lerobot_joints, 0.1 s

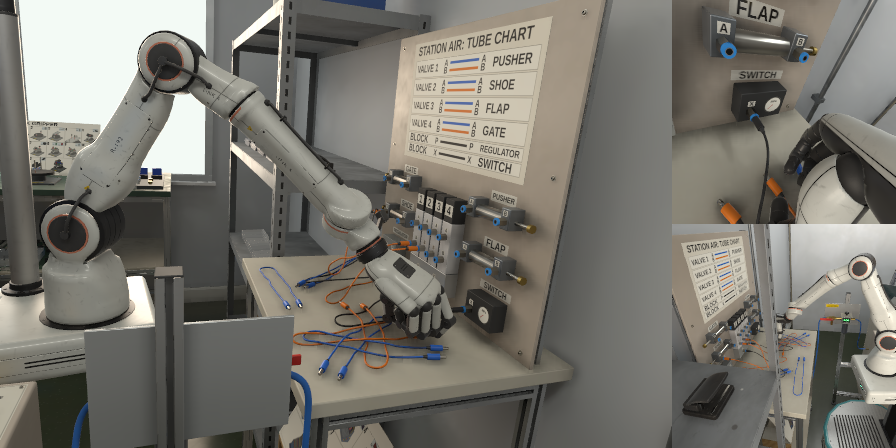R joints 27 23 110 -53 14 82, 655 -300 875, 25 13 -96, 49 -87 1, 20, tips 24 37 154, 24 94 156, 9 61 106, -14 57 93, -30 55 85. Torso joints 469. Base. Camera 74 -988 1311, 46 85 -24, 88 -46 8
{"j1.pos": 26.8, "j2.pos": 23.0, "j3.pos": 109.7, "j4.pos": -53.1, "j5.pos": 13.8, "j6.pos": 81.7, "grip.pos": 14, "thumb_x.pos": 23.8, "thumb_y.pos": 36.9, "thumb_z.pos": 154.4, "index_x.pos": 24.1, "index_y.pos": 94.2, "index_z.pos": 156.4, "middle_x.pos": 8.6, "middle_y.pos": 61.3, "middle_z.pos": 105.6, "ring_x.pos": -14.5, "ring_y.pos": 56.8, "ring_z.pos": 93.5, "little_x.pos": -30.4, "little_y.pos": 55.2, "little_z.pos": 84.5, "t1.pos": 468.5, "forward.pos": 0.0, "left.pos": 0.0, "turn_left.pos": 0.0}

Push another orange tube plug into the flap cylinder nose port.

{"j1.pos": 26.7, "j2.pos": 23.3, "j3.pos": 109.5, "j4.pos": -53.9, "j5.pos": 13.8, "j6.pos": 82.7, "grip.pos": 10, "thumb_x.pos": 24.8, "thumb_y.pos": 41.9, "thumb_z.pos": 154.4, "index_x.pos": 25.1, "index_y.pos": 89.2, "index_z.pos": 156.4, "middle_x.pos": 8.5, "middle_y.pos": 61.4, "middle_z.pos": 105.8, "ring_x.pos": -14.6, "ring_y.pos": 56.9, "ring_z.pos": 93.6, "little_x.pos": -29.6, "little_y.pos": 55.9, "little_z.pos": 84.5, "t1.pos": 468.5, "forward.pos": 0.0, "left.pos": 0.0, "turn_left.pos": 0.0}
